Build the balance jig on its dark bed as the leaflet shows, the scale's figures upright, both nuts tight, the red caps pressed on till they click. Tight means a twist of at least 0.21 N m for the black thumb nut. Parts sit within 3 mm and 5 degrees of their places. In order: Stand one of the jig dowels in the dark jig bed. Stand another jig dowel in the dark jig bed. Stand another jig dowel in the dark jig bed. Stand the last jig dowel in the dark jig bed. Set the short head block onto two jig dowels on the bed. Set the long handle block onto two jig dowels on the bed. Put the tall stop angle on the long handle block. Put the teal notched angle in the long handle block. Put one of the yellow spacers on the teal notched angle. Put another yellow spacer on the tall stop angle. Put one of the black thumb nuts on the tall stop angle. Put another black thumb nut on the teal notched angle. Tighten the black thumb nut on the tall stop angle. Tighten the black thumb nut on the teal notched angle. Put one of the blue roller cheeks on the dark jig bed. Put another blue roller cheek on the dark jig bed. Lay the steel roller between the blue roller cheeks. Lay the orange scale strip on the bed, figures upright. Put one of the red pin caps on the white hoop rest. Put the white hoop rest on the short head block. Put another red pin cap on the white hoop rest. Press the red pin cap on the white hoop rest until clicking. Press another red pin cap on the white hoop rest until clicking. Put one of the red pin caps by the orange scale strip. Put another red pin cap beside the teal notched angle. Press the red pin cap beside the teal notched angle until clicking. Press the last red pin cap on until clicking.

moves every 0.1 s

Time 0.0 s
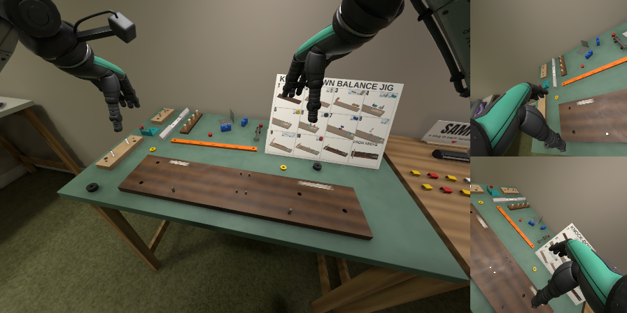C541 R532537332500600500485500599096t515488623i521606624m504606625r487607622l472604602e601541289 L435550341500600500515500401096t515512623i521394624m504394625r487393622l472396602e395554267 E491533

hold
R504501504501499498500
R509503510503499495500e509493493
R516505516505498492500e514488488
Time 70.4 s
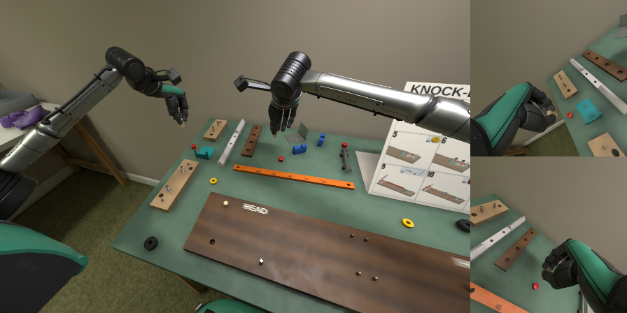C543 R526580360500600500522500598004t515537624i521554625m504558625r488551622l472554609e581535275 L450576373500600500469500405005t515463624i521444625m504443625r488449621l472447609e392557288 E518536

Rt500503500
Rt500504499i500499500m500497499
hold
Rt499503499
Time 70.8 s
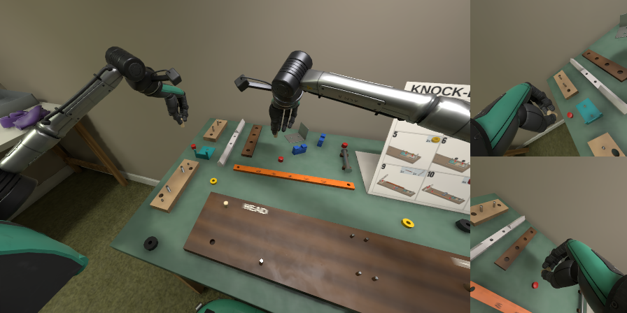C543 R526580360500600500522500597003t515538624i521554625m504558626r488551622l472554609e581535275 L450576373500600500469500405005t515463624i521444625m504443625r488449621l472447609e392557288 E518536

R500499500t499501499i500501500m500498499 B496497500
B488490500
B479483500
Rt500503499i500499500 B472477500
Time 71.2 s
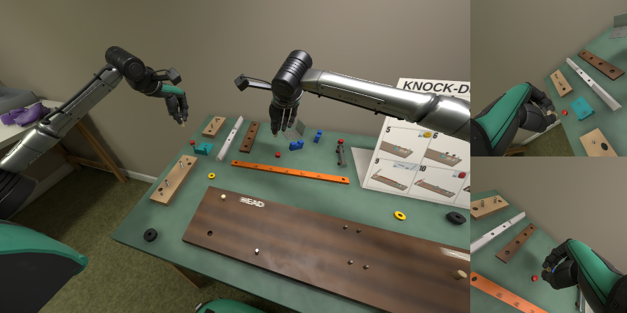C544 R526580360500600499522501597004t515537624i521555625m504558625r488551622l472554609e581535276 L450576372500600499469499405005t515463624i521444625m504443625r488449621l472447609e392557288 E518536

Rt500504499 B465471500
Rm500497499 L501498498501500500500 B459467500
B456464500
B454463500
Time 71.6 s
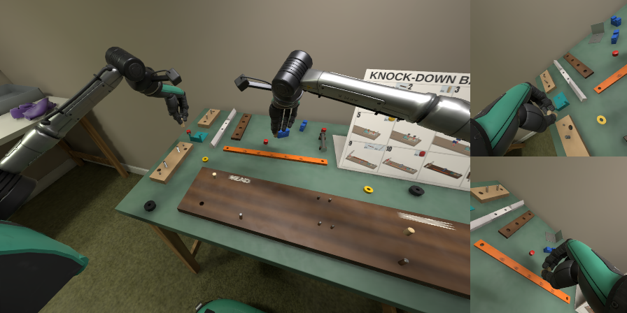C543 R526580360500600500522500597003t515538624i521554625m504558625r488551622l472554609e580535278 L450576373500600500469500405005t515463624i521444625m504443625r488449621l472447609e391557290 E518536

B454462500
B455464500
B458466500
L499501501 B463470500
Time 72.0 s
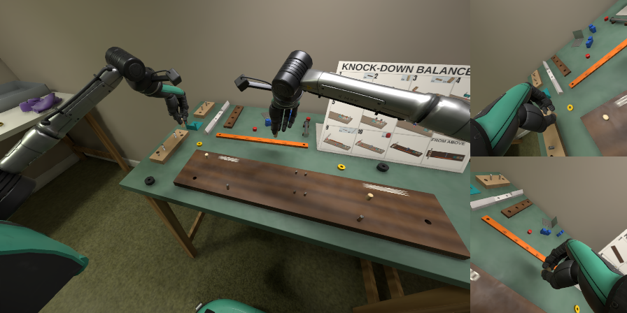C543 R526580360500600500522500597003t515538624i521554625m504558625r488551622l472554609e580535278 L450576373500600500469500405005t515463624i521444625m504443625r488449621l472447609e391557290 E518536

B470475500
B478482500
B486488500
hold
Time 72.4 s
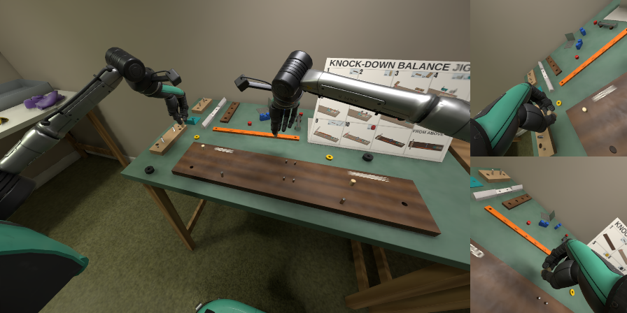C543 R526580360500600500522500597003t515538624i521554625m504558625r488551622l472554609e581535276 L450576373500600501469501405005t515463624i521444625m504443625r488449621l472447609e392557289 E518536

hold
hold
hold
hold
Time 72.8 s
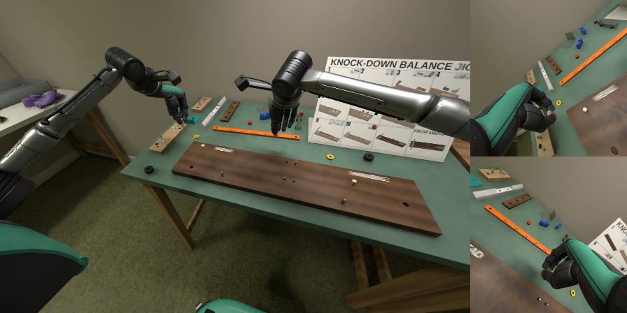C543 R526580360500600500522500597003t515538624i521554625m504558625r488551622l472554609e581535274 L450576373500600500469500405005t515463624i521444625m504443625r488449621l472447609e392557287 E518536

hold
hold
hold
E497500
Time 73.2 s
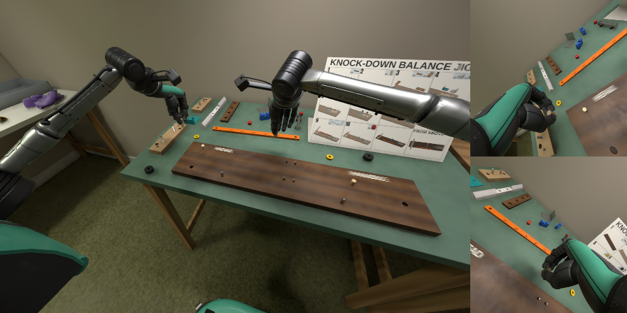C543 R526580360500600500522500597003t515538624i521554625m504558625r488551622l472554609e581535275 L450576373500600500469500405005t515463624i521444625m504443625r488449621l472447609e392557287 E518536

E479502
E451505
E427507
E421508
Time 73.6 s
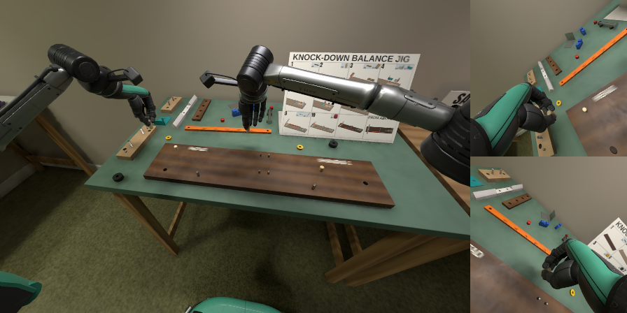C545 R499579363500600500503500600003t515538624i521554625m504558625r488551622l472554609e570535290 L422575360500600500488500401005t515463624i521444625m504443625r488449621l472447609e382556265 E506537

E439506
hold
hold
hold
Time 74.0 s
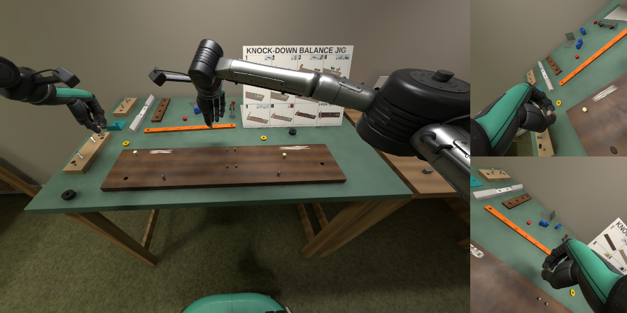C546 R477579361500600500486500599003t515538624i521554625m504558625r488551622l472554609e559534301 L402575346500600500505500400005t515463624i521444625m504443625r488449621l472447609e378556246 E497538

hold
hold
hold
R510500497 L502500496
R521500495 L505501493
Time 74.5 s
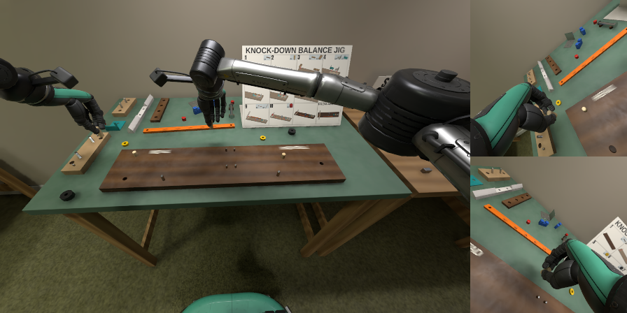C546 R478579361500600500486500599003t516538624i521554625m504558625r488551622l472554609e561534301 L402575345500600500505500400005t515463624i521444625m504443625r488449621l472447609e378556245 E497538

R532501492500501500500t498503500 L508502490
R538501490 L509503488
R543501490500502500500 L510504487
R545501489t499502499 L510504486
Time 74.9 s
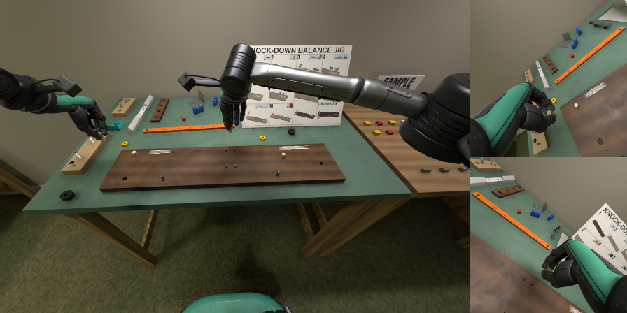C546 R496579357500600501488499599003t515538625i521554625m504558626r488551622l472554609e576535298 L406577340500600501505501400005t515463624i521444625m504443625r488449621l472447609e376554241 E497538

R545502489499501500500t500501499i500501500m500498499 L510504486
R545502489499501500500 L510504486
R545501489 L510504486
R545501488500501499500 L511503486
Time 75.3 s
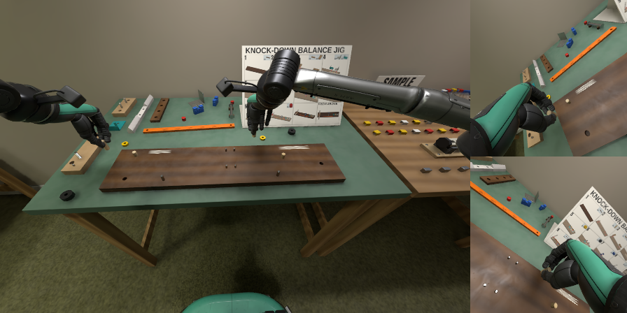C546 R515580352500600500489500599004t515537624i521555625m504558625r488551622l472554609e593535290 L410579334500600500505500400005t515463624i521444625m504443625r488449621l472447609e374552236 E497538

R544501488500502500500t500503499i500499500 L510504486
R544501489t500504499 L510505486
R544501489499501500500m501498499 L510504486
R544501489499501499500t499503499m501497499 L510504486
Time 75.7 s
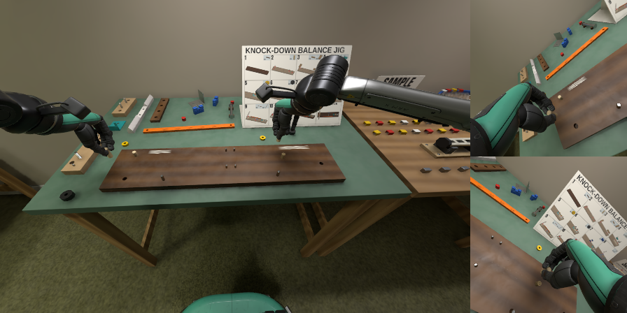C546 R534581347500600500491500600003t515538624i521554625m504559625r488551622l472554609e608536279 L414581329500600501505501400005t515463624i521444625m504443625r488449621l472447609e372548232 E497538

R545501489 L510505486
R545502489500501500500t499502500m500497499 L510507487
R545502489500502500500 L508510489
R545502490 L506512491
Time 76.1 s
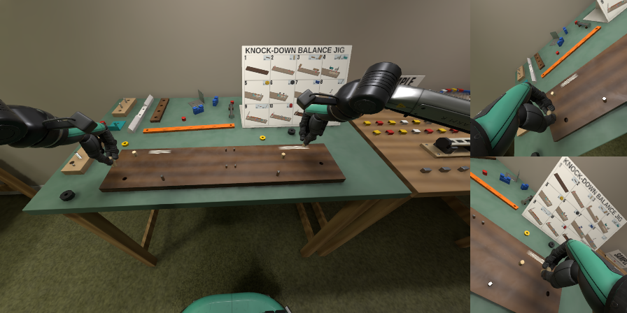C546 R553582343500600501493499600003t515538625i521554625m504558626r488551622l472554609e619537264 L418584324500600500505500400004t515463624i521444625m504443625r488449621l472447609e371543228 E497538

R544503490499501500500t499502499m500498499 L503515495
R541506490499501500500t499501499i500501500 L501516498
R529515492 L500516499
R515524496500501500500 L500513500
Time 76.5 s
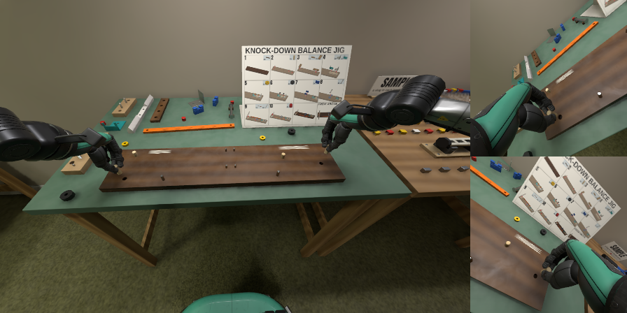C546 R567585340500600500494500600004t515537624i521554625m504558625r488551622l472554609e624537250 L419590323500600500505500400004t515463624i521444625m504443625r488449621l472447609e371542227 E497538

R505526499 L500511500
R501520500t500504499i500499500 L500508500
R500511500 L500504500
hold
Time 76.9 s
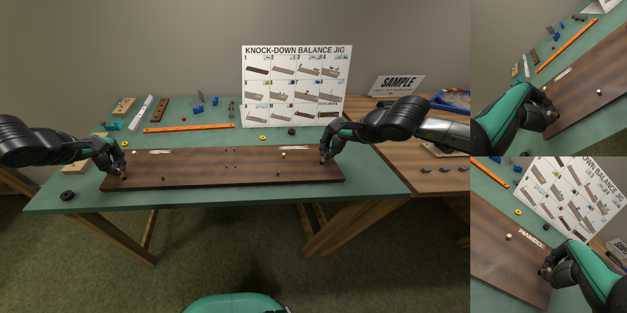C546 R568593339500600500495500600003t515538624i521554625m504558625r488551622l472554609e625538249 L419594323500600500505500400004t515463624i521444625m504443625r488449621l472447609e371543227 E497538

Rm500497499
hold
Rm500498499 L500500500
R500500500t499502500 L500501500
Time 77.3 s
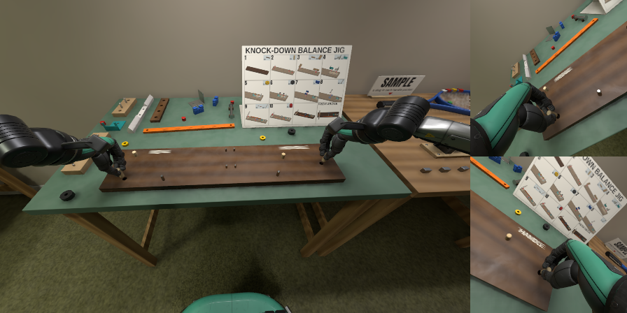C546 R568593339500600500495500600003t515538624i521554625m504558625r488551622l472554609e625538249 L419594323500600500505500400004t515463624i521444625m504443625r488449621l472447609e371543227 E497538

R500501499501500499500t499501500
R499502499502500499500 L499502500500499500500
R499502499502500499500 L499502500
R500503500502500499500i500501500 L500503500
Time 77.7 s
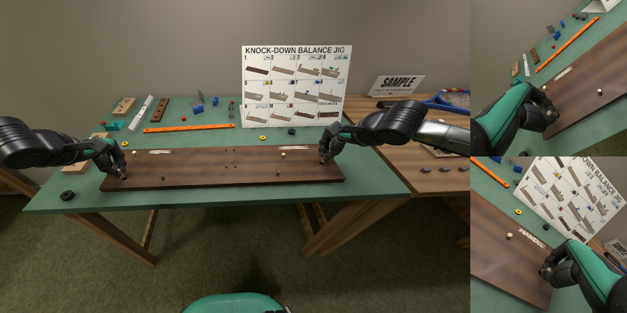C546 R568594339501600502495498600003t515537624i521554625m504558625r488551622l472554609e625539249 L418594323500600500506500400004t515463624i521444625m504443625r488449621l472447609e371543227 E497538

R500503500502500498500t499501500 L500502500
R500503500m500499500 L500502500
R499503500501500499500 L499502500
R499503500502500499500 L500503500
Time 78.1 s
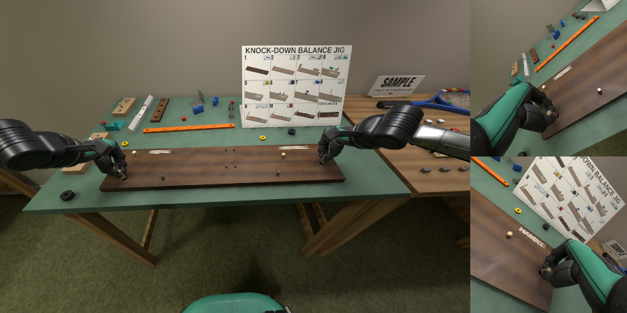C546 R568596339503600505495496600004t515537625i521555625m503559626r488551622l472554609e625539249 L418596323500600500506500400004t515463624i521444625m504443625r488449621l472447609e371544227 E497538

R499503500t500501499 L500503500
R500503499 L500503500
R500503500 L500502500
R500503500 L500502500
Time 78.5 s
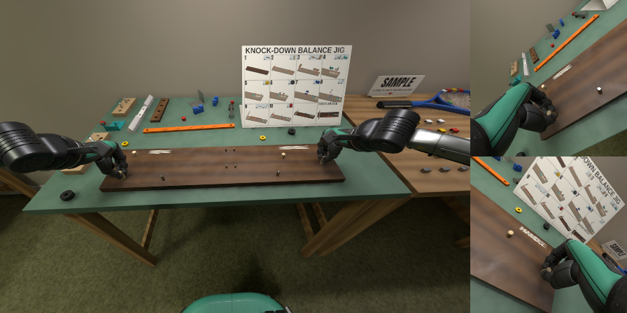C546 R568597339504600506495495600004t515537624i521555625m503559626r488551622l472554609e625539249 L418597323500600500506500400004t515463624i521444625m504443625r488449621l472447609e371544227 E497538

R500503500t500503500i500499500m501498499 L500503500
Rt500504499m501497499 L500503499
R500501500 L500502499
R500501500t499503499i500499500l501499500 L500501500
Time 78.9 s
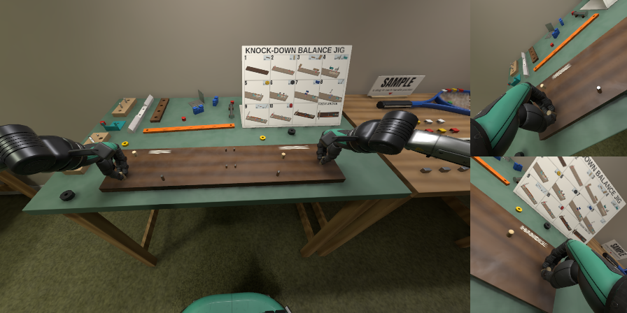C546 R568598339504600506495495600003t516538624i521554625m504559626r488551622l472554609e625539249 L418598323500600500506500400004t515463624i521444625m504443625r488449621l472447609e371544227 E497538

Rt499502500 L500501500
R501501499t499501500m500498499
hold
R500500500i500501500
